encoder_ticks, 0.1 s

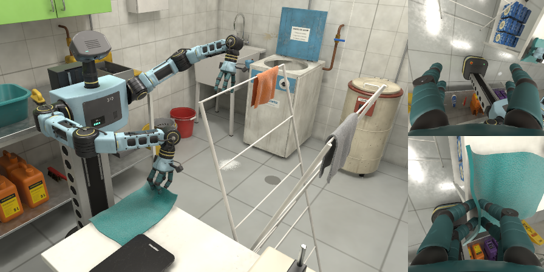R joints 89 6 -90 63 77 -106 146, 537 -72 902, 0 -36 -93, 0 -93 36, 1, tips 18 -6 131, 19 10 132, -19 12 130, -19 -2 130. L joints 143 56 -129 54 -52 112 -78, 468 450 1155, 3 -33 -94, 22 -92 33, 112, tips 19 66 131, 19 -66 131, -19 -66 131, -19 66 131. Torso joints 632. Camera 1311 -775 1701, -54 69 -48, 78 63 2
3058,2115,1024,2768,2924,836,3705,1,18,-6,131,19,10,132,-19,12,130,-19,-2,130,3675,2690,578,2664,1460,3318,1161,112,19,66,131,19,-66,131,-19,-66,131,-19,66,131,632

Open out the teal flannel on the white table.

3075,2227,1099,2864,2974,843,3691,0,18,8,124,19,-11,121,-19,-4,122,-19,15,120,3675,2691,578,2664,1460,3317,1161,112,19,66,131,19,-66,131,-19,-66,131,-19,66,131,632
